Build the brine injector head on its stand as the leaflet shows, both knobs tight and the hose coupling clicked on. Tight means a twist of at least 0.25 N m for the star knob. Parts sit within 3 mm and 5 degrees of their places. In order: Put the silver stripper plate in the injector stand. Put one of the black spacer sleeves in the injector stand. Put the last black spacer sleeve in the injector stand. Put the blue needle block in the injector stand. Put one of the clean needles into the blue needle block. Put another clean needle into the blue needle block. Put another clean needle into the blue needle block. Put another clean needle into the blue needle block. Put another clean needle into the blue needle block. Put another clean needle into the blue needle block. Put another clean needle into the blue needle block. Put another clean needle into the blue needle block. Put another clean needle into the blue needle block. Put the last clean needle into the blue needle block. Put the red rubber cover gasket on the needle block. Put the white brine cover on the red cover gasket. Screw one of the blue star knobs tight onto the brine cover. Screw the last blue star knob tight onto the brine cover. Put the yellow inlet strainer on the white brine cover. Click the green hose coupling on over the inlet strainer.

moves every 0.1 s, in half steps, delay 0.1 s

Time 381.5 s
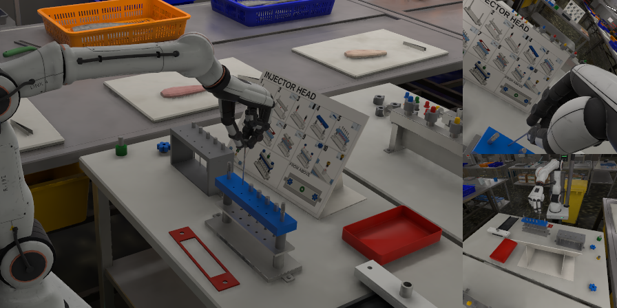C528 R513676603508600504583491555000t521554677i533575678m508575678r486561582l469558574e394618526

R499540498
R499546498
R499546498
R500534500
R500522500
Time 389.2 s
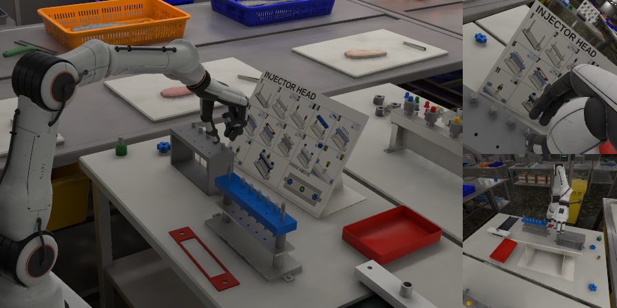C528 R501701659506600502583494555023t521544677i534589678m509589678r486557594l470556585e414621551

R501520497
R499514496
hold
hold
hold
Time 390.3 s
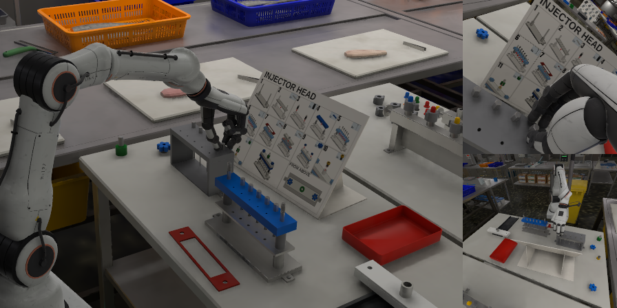C528 R501706658505600503583494555011t521550677i534581678m509582678r486557594l470556585e415622551

Rt500505500i500495500m500495500
Rt500506500i500495500m500495500
Rt500502500i500499500m500499500
Rt500505498i499498499m499499499r500500498l500500499
Rt500507497m499499498r500500496l500500496
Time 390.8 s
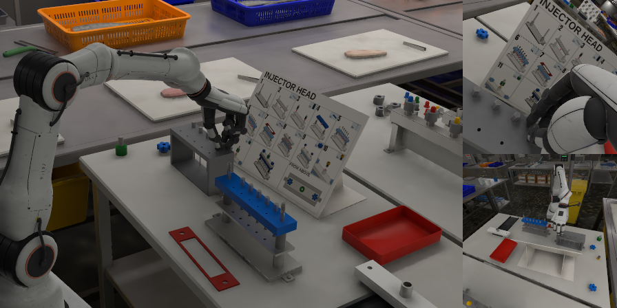C528 R501705658505600503583494555003t521553678i534577678m509576678r486557594l470556585e415622551

Rr500500496l501500496
Rt501508498i499496499m500497499r500500496l501501496
Rr500500496l501501496
Rr500500496
Rr500501496l500500497
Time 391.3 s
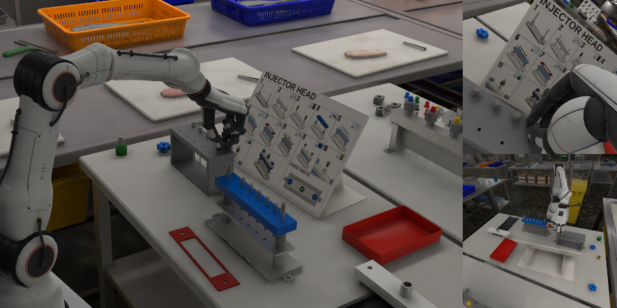C528 R501706658505600503583494555000t521555676i534576678m509575677r486557588l471557578e415622551

Rr500501496l500501497
R501494497
R500478500r499501497l500501498
R500448500
R502418499r499502498
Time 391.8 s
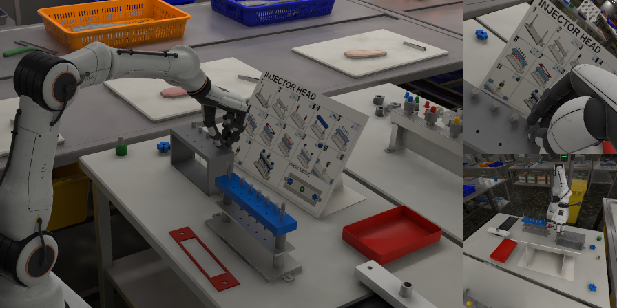C528 R501703659505600502583494555000t521555677i534576678m509575677r486558583l470558575e415622551

R502400499
R502398499
R502398499
R501398497
R499404487
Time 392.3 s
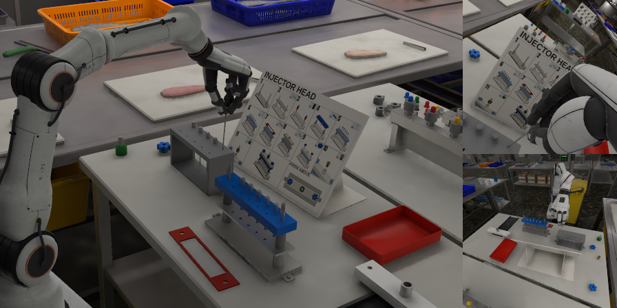C528 R502676659506600503583494555000t521555677i534576678m509575677r485559581l470558574e414621550

R501422470
R507444446
R511466423
R515482409
R514488403
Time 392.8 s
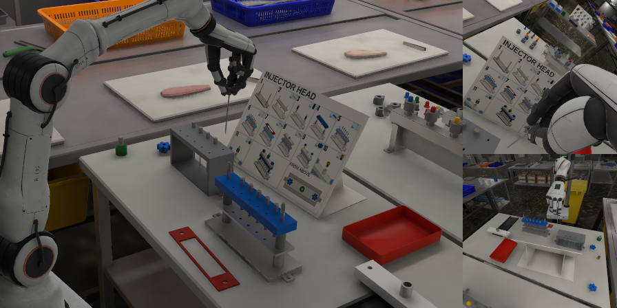C528 R504660646506600503583494555000t521555677i534576678m509575677r485559581l470558574e412620545

R514490401
R515490398
R517492397
R517496399
R521502404
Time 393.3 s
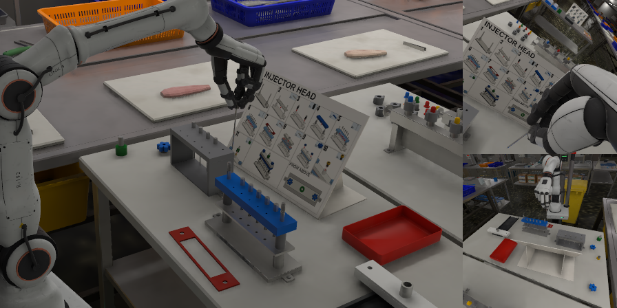C528 R508658619506600504583493555000t521555677i534576678m509575677r485559581l470558574e402617531

R530506405
R535512407
R535514407
R536518409
R537516411
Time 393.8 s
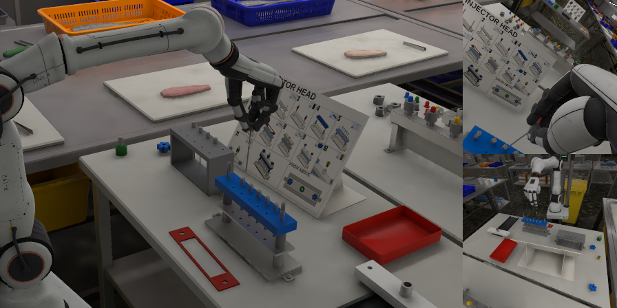C528 R517661593505600504583494555000t521555677i534576678m509575677r485559581l470558574e396617528

R538522413
R537530417
R530536437
R518534463
R507524485
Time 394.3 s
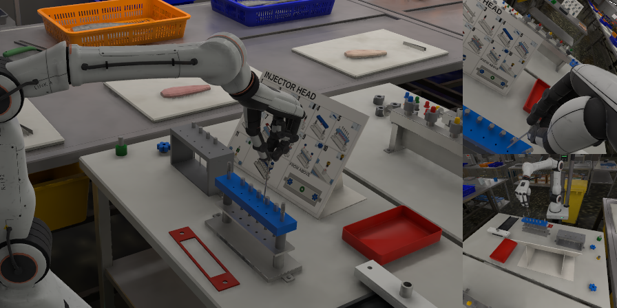C528 R526669572505600503583494555000t521555676i534576678m509575677r485559581l470558574e398617529

R502510495
hold
R498498501
hold
hold
